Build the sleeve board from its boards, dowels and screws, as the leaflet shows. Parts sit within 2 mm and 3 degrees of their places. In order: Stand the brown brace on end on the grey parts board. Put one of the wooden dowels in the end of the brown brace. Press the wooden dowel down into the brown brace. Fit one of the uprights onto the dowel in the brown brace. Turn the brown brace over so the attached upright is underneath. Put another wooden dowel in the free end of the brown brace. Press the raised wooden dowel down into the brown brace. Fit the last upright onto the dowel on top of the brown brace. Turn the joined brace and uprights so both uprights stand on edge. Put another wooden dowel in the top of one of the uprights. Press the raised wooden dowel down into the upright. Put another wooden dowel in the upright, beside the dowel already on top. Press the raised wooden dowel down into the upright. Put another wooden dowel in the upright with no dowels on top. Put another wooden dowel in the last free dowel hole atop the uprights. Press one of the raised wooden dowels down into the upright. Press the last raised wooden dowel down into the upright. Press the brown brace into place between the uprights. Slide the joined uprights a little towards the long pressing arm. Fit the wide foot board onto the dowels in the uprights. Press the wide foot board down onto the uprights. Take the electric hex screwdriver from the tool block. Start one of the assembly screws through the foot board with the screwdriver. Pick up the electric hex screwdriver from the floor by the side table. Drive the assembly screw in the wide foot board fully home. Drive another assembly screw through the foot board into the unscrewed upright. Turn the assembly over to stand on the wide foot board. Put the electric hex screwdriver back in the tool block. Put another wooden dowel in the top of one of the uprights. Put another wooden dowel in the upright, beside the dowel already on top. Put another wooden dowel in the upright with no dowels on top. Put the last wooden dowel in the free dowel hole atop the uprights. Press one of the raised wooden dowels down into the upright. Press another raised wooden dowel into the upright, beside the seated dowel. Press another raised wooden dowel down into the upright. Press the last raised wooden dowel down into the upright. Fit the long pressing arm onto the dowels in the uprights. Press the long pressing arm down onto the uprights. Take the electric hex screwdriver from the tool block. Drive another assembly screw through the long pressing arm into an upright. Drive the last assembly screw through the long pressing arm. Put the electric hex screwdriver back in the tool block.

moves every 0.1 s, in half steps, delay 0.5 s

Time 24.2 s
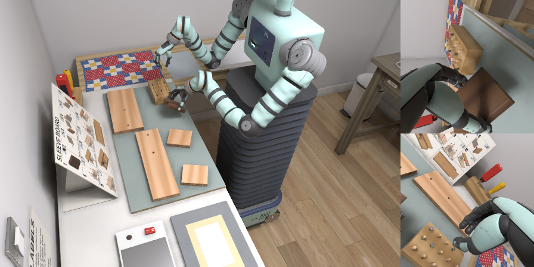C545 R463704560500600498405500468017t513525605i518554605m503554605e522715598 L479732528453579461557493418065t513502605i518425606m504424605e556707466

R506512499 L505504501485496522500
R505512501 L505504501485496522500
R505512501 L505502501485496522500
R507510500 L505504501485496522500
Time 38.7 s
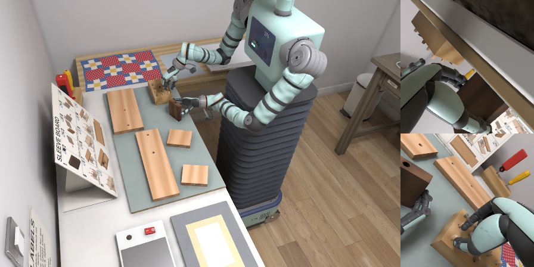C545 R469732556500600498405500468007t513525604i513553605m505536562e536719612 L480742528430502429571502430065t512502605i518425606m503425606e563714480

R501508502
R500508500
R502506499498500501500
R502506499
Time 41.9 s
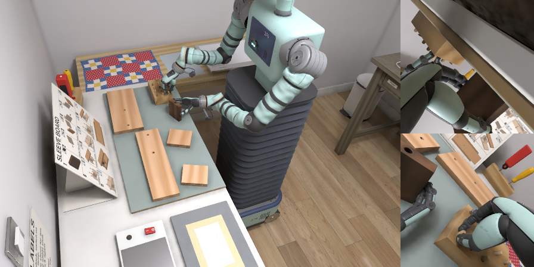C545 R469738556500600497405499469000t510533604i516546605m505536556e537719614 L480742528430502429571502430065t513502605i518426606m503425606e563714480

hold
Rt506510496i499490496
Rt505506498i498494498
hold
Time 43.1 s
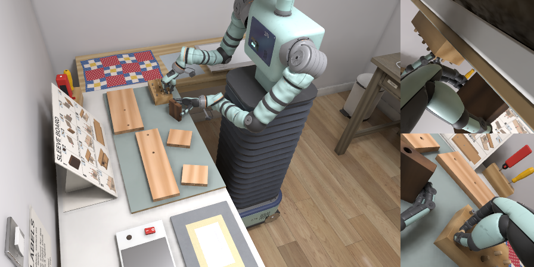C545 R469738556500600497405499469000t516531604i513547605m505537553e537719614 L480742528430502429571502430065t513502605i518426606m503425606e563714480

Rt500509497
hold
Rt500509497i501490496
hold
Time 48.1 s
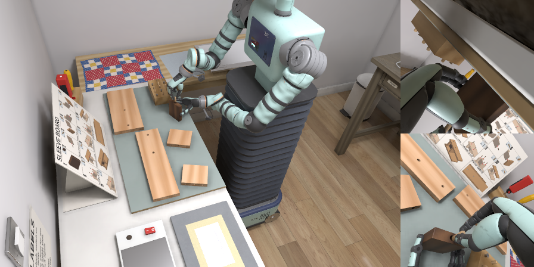C545 R478722526501600498405500469000t513531604i513547606m505537556e521715594 L480742528430502429571502430065t512502605i518426606m503425606e563714480

hold
hold
hold
hold
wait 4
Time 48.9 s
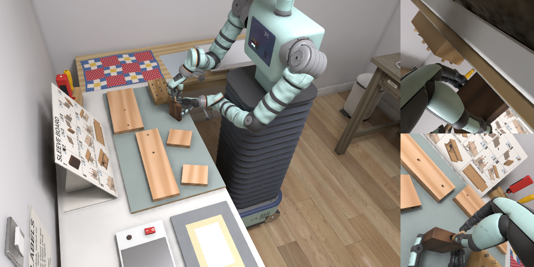C545 R478722526501600498405500469000t513531604i513547606m505537556e521715594 L480742528430502429571502430065t512502605i518426606m503425606e563714480

hold
hold
hold
hold
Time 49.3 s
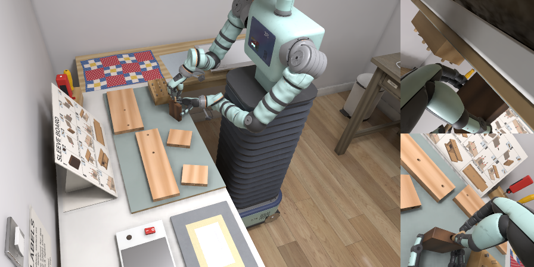C545 R478722526501600498405500469000t513531604i513547606m505537556e521715594 L480742528430502429571502430065t512502605i518426606m503425606e563714480

hold
hold
R503496501498500501500
R503496501498500504500
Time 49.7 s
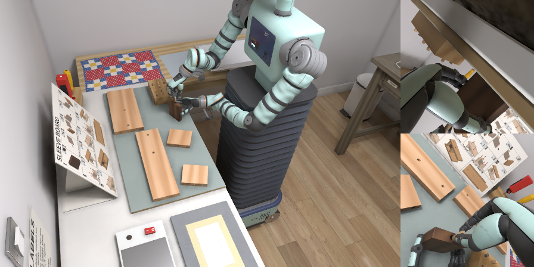C545 R478722526501600498405500469000t513531604i513547606m505537556e521715594 L480742528430502429571502430065t512502605i518426606m503425606e563714480

R503498501497500506500i501494498
R502498499494500506500
R502498499496500505500
R503498501498500504500t501506498i501495498
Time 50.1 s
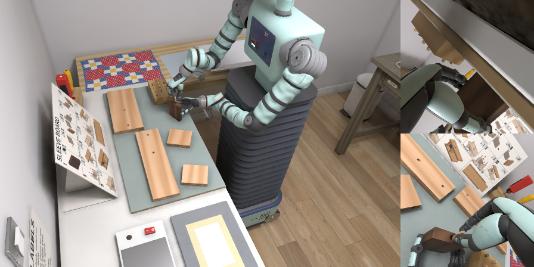C545 R478722526500600497405499469000t513531604i513547606m505537556e521715594 L480742528430502429571502430065t512502605i518426606m503425606e563714480

hold
R502498499
hold
hold
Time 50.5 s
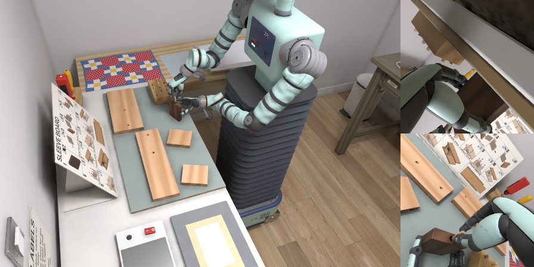C545 R478722526496600494405495469000t513531604i513547605m505537556e521714597 L480742528430502429571502430065t512502605i518426606m503425606e563714480

hold
hold
hold
hold
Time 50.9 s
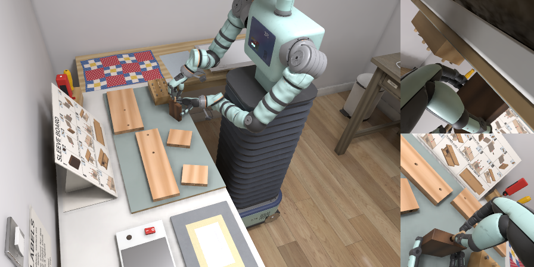C545 R478722526495600494405494469000t513531604i514547605m505537556e521714597 L480742528430502429571502430065t512502605i518426606m503425606e563714480

hold
hold
hold
hold
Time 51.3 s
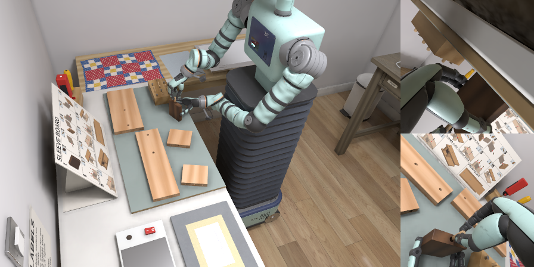C545 R478722526495600494405494469000t513531604i514547605m505537556e521714597 L480742528430502429571502430065t512502605i518426606m503425606e563714480

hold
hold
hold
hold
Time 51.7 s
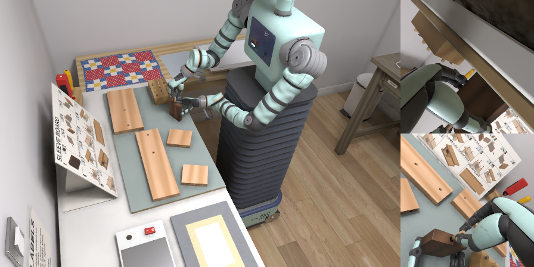C545 R478722526495600494405494469000t513531604i514547605m505537556e521714597 L480742528430502429571502430065t512502605i518426606m503425606e563714480

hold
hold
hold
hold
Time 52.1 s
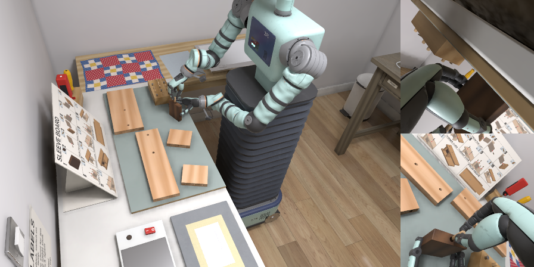C545 R478722526495600494405494469000t513531604i514547605m505537556e521714597 L480742528430502429571502430065t512502605i518426606m503425606e563714480

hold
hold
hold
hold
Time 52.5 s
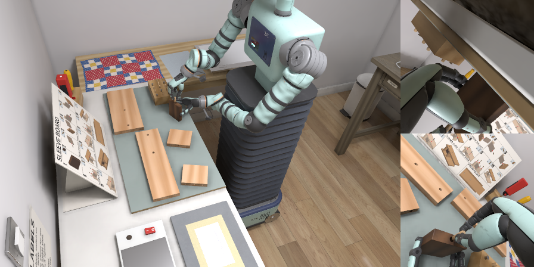C545 R478722526495600494405494469000t513531604i514547605m505537556e521714597 L480742528430502429571502430065t512502605i518426606m503425606e563714480

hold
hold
Rt500505499
hold
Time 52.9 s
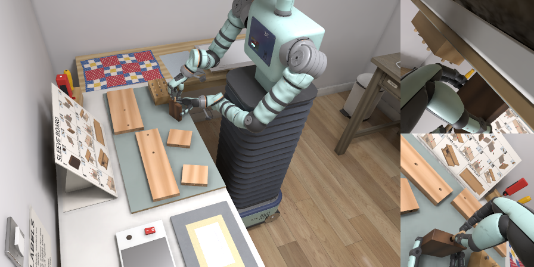C545 R478722526495600494405494469000t513531604i514547605m505537556e521714597 L480742528430502429571502430065t512502605i518426606m503425606e563714480

hold
hold
hold
hold
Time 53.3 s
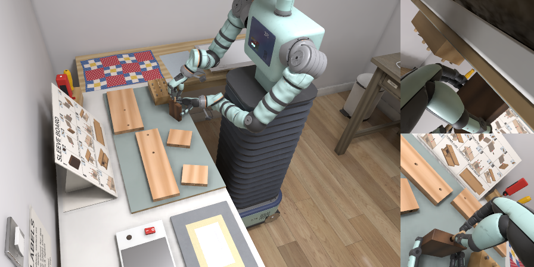C545 R478722526495600494405494469000t513531604i514547605m505537556e521714597 L480742528430502429571502430065t512502605i518426606m503425606e563714480

hold
hold
hold
hold
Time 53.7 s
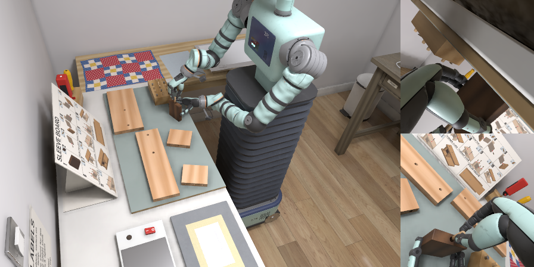C545 R478722526495600494405494469000t513531605i514547605m505537556e521714597 L480742528430502429571502430065t512502605i518426606m503425606e563714480

hold
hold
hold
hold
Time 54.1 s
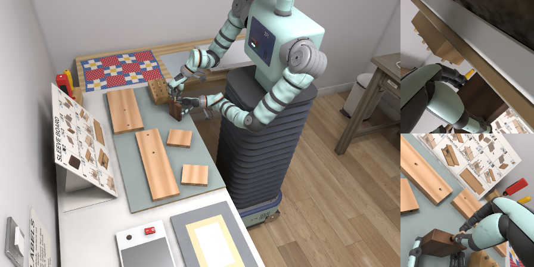C545 R478722526495600494405494469000t513531605i514547605m505537556e521714597 L480742528430502429571502430065t512502605i518426606m503425606e563714480

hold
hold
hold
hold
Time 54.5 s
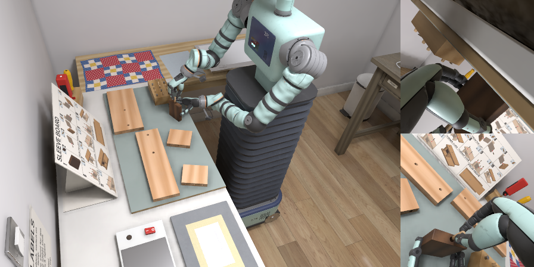C545 R478722526495600494405494469000t513531605i514547605m505537556e521714597 L480742528430502429571502430065t512502605i518426606m503425606e563714480

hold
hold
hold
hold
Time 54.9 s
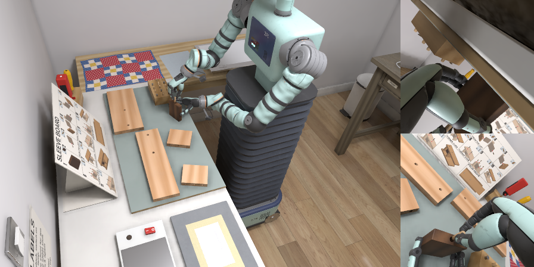C545 R478722526495600494405494469000t513531605i514547605m505537556e521714597 L480742528430502429571502430065t512502605i518426606m503425606e563714480

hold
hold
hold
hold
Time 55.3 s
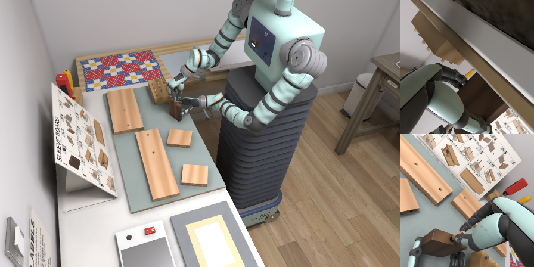C545 R478722526495600494405494469000t513531605i514547605m505537556e521714597 L480742528430502429571502430065t512502605i518426606m503425606e563714480

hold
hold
R504498500
R504500500e496498505
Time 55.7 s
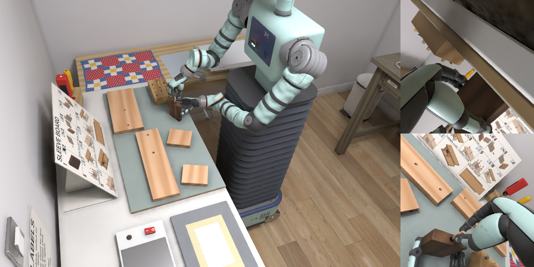C545 R478722526495600494405494469000t513531605i514547605m505537556e521714597 L480742528430502429571502430065t512502605i518426606m503425606e563714480

R503500501
R503500501
R503500501
R503500501
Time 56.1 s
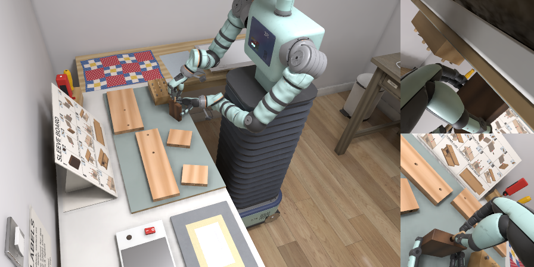C545 R478722526495600494405494469000t513531605i514547605m505537556e521715597 L480742528430502429571502430065t512502605i518426606m503425606e563714480

R502502499
R502502499
R503500501
R503502501
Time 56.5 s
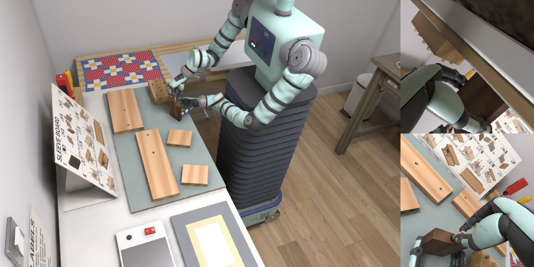C545 R479723526495600494405494469000t513531605i514547605m505537556e520714598 L480742528430502429571502430065t512502605i518426606m503425606e563714480

R502504499
Rt502507498i501494498m500500499
R502496499t502508497i501493498
Rm500500498
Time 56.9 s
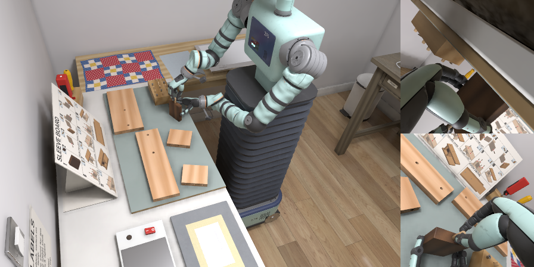C545 R479724526495600494405494469000t513531605i514547605m505537556e520714599 L480742528430502429571502430065t513502605i518426606m503425606e563714480

hold
Ri501492497m500500498
R503496501
hold
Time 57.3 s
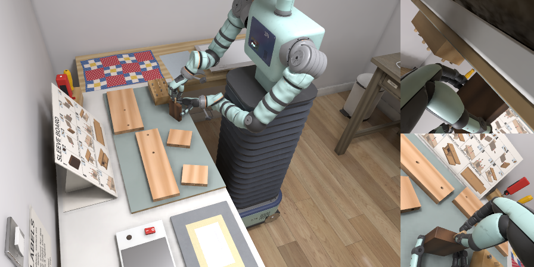C545 R479724526496600494405494469000t513531604i514547605m505537555e520714599 L480742528430502429571502430065t513502605i518426606m503425606e563714480

R503498501t501506498i501494498
R502502499t501507498
R502504499
R503506501t501508498i501493498
Rt501509497i501491497
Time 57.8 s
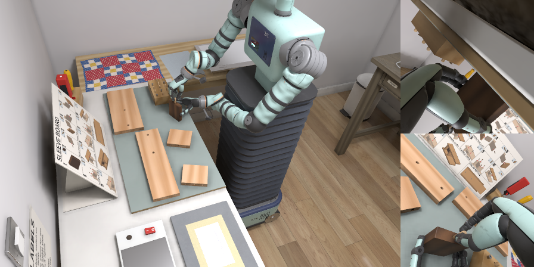C545 R479724526496600494405494469000t513531604i513547605m505537553e520714599 L480742528430502429571502430065t513502605i518426606m503425606e563714480

R502502499t501511496i502489496
R502502499t500512496i502488495
R501504502t501513495i503486494
Rt501514494i503485493
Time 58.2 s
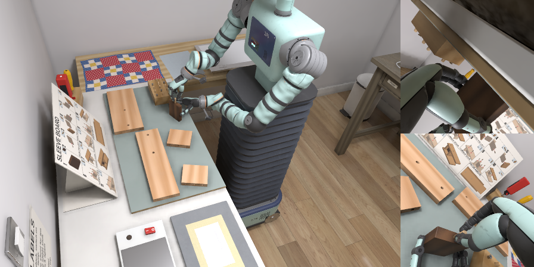C545 R479724526495600494405494469000t513532604i514547605m505537553e520714599 L480742528430502429571502430065t513502605i518426606m503425606e563714481

R501500502i502489495
R503500501i500490496
R502502499t498494502i497506502m500499504
Ri498501502m500499509
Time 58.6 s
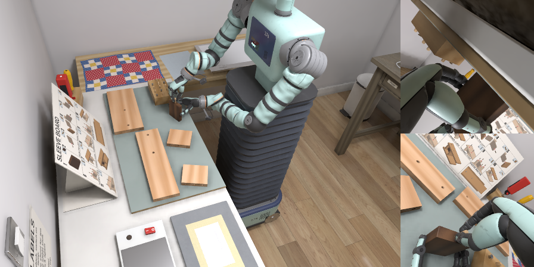C545 R479725526495600494405494469000t514533604i514546605m505537553e521714599 L480742528430502429571502430065t512502605i518425606m503425606e563714481

hold
R501498502t499499500i500498500 Lt504476500i499518499m501511499
Rt499506498i501494497m500501501
Rt500513495i502489494m500500498
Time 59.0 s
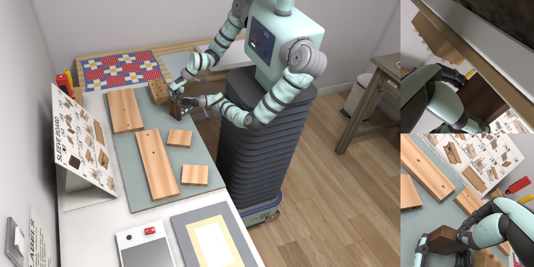C545 R479726526496600494405494469000t514536602i515542604m505537553e521714600 L480742528430502429571502430065t510502604i518425606m504424606e563714481

R502496499t500516494i503487493m500500497
hold
Rt500512495m500500497
hold
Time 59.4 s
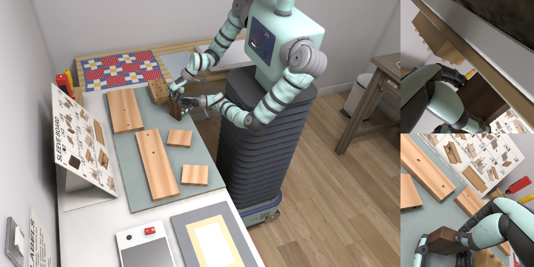C545 R479726526496600494405494469000t514532604i514543605m505536562e521714600 L480742528430502429571502430065t511502605i518425606m504424606e563714481

Ri502490495m500500498
Rt499505498i501496498m500500501 Lt505476500m499510499
Rt498496500i499506500m500500503
Rt498489501i498512501m500500505
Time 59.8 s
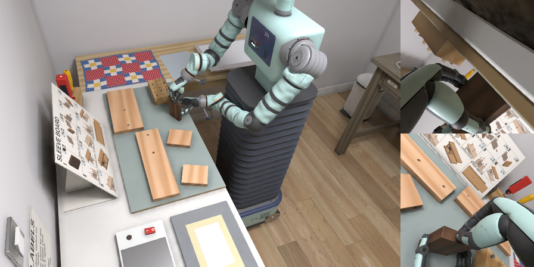C545 R479726526496600494405494469000t515536603i514541604m505536559e521714600 L480742528430502429571502430065t511502604i518425606m504424606e563714481

hold
Rt498490501i498510502
Rt499496501i499504501
hold
hold
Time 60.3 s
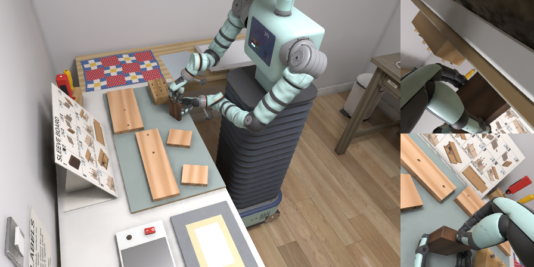C545 R479726526496600494405494469000t514532603i514546604m505536560e521714600 L480742528430502429571502430065t512502605i518425606m504424606e563714481

Rt500501500i500499500
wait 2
R503494501
R503488501
R503482501
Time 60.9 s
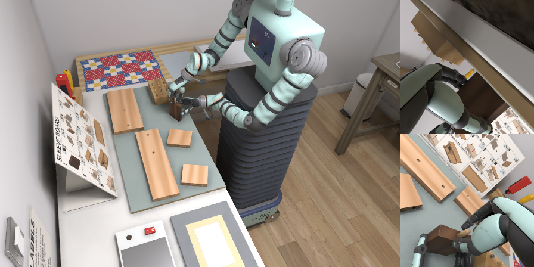C545 R479726526495600494405494469008t512524605i513554605m505537562e521714600 L480742528430502429571502430065t513502605i517425606m503425606e563714480

R501476502502500499500
R500476500504500495500
R500476500506500494500 Lt501476500
R500480500507500496500e493496481
R499486498505500497500
R500492500e490496494
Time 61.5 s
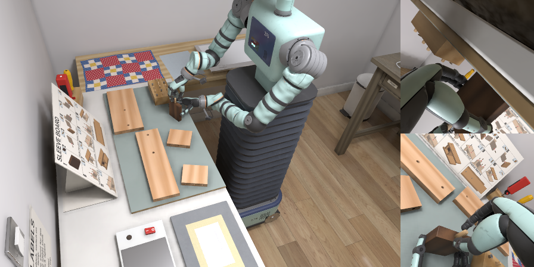C545 R479723527496600494405494469008t512525605i513554605m505537562e521715598 L480742528430502429571502430065t513502605i517425606m503425606e563714480

hold
hold
hold
Rt500503500i500497500
